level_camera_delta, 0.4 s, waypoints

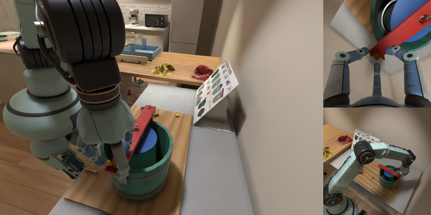R -89 274 201, 0 100 0, 100 -1 8, 45, tips 0 -30 146, 27 15 147, -26 15 146. Base. Camera 1295, 2 56 83, 100 -4 0

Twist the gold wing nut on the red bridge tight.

R501500500500398500501t500499500i500500500m500500500 B500499500
